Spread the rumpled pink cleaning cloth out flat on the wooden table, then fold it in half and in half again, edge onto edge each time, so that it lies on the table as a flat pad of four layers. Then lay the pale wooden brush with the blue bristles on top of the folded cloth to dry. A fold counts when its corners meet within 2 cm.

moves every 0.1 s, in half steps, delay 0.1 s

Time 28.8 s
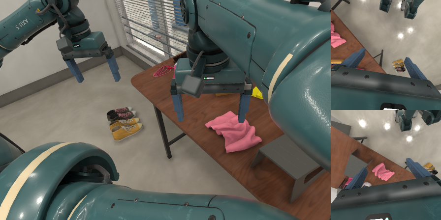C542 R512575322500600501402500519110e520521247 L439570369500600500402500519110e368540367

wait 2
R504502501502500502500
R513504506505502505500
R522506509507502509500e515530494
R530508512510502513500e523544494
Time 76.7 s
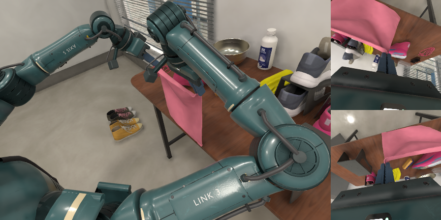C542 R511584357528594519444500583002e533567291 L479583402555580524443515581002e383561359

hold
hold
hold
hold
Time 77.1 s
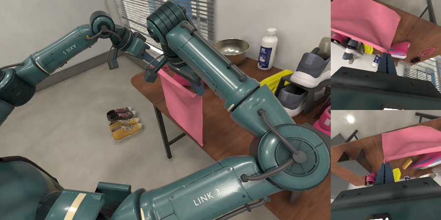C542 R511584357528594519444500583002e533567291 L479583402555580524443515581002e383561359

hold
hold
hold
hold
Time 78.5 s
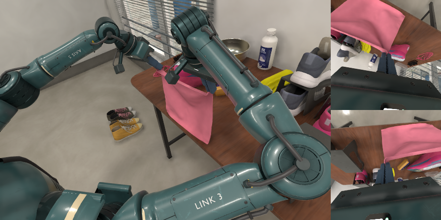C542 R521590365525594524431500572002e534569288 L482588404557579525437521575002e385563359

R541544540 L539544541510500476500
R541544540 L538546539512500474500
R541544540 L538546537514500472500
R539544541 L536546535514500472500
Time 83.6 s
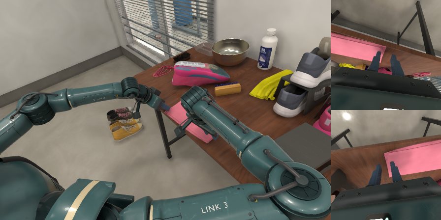C542 R519637365524595520436500577026e536583285 L478639410547580537436502577029e382585365

R470492592493496507505e469480598 L502500500503502491500
R468498596493498507500 L502502500503500491500
R469496598493498505500 L502500500503500491500
R468498596493498505497 L502498500503502491500
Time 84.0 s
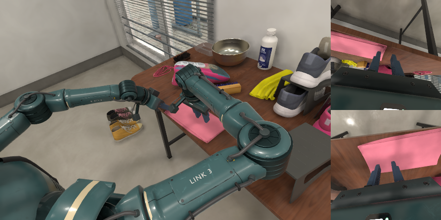C542 R514634384519597514434502575031e530579306 L479639410552576539437504578029e379585366

R468498596493496507500 L502500500503502491504
R470498596493496507500 L504502499503500491500
R470500592493498505500 L502502500503500491497
R469504578495498505500 L502500500503500493500
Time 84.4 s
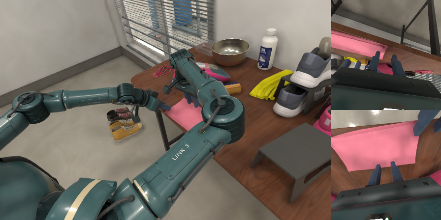C542 R507634404514599508432504574028e516579327 L480638410557572540438506578033e377586367

R471510561 L502500500501500496500
R473516547
R473522537500500500500 L500502500
R474522528 L502502498
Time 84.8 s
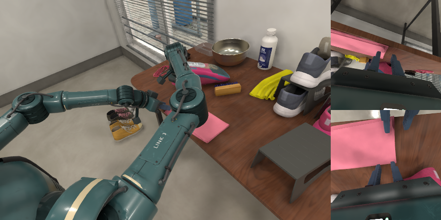C542 R501636418512599505432504573028e500582340 L480639410559569541438507578030e376586368

R479516523
R488510514
hold
hold
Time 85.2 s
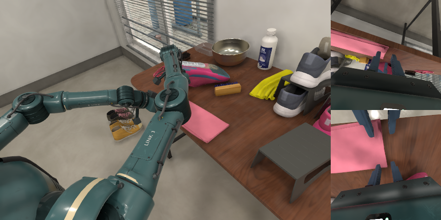C542 R496639423511599505432504573028e491584345 L480639410559569541438507578030e376586368

hold
R500504502 L502502500
R501512504502500500500 L504506497502500500500
R499520504 L504512497
R501526504 L502514498
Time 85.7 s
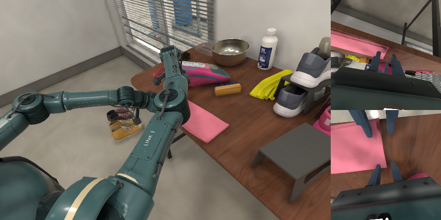C542 R496640423512599506432504573028e490585345 L480639410559569541438507578030e376587368

R500524502 L500514500
R500514500 L500512500
L500510500
R502506500 L502510500
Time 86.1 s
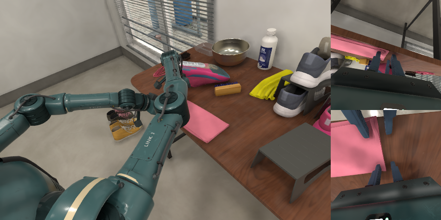C542 R496644424512599506432504573028e490587345 L481641409560569541438507578029e377588367

R502506500
hold
L500510498
hold
hold
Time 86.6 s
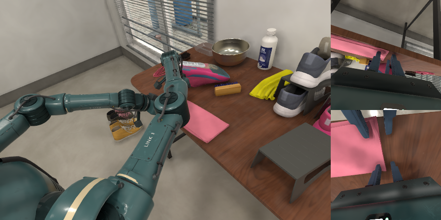C542 R496645424512599506432504573028e490587345 L481641409560568541438507578029e377588367

hold
R502508498500500502495 L500510498498502502495
R502510498498500502500 L501510496499502504500
R502510498498500502494 L499512496499500504493
R501510496 L501512496
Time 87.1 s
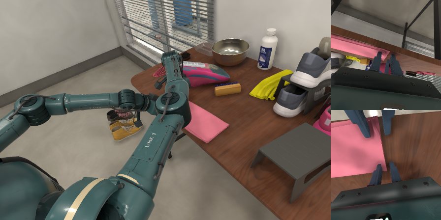C542 R497645423511599506432503573022e490587345 L481641409560569541439507579024e377588367

R503510495500498502494 L500512498499500504493
R503510495 L501512496
R504510497500500500496 L500514498498500502496
R505510495 L501512496
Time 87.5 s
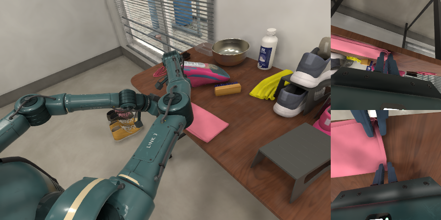C542 R497645423510599506431503572011e492587344 L482641408560569540439507579011e377588367

R504512497498500500495 L502512498
R503510495 L501512496
R504512497 L501512496
R504512497 L503512495
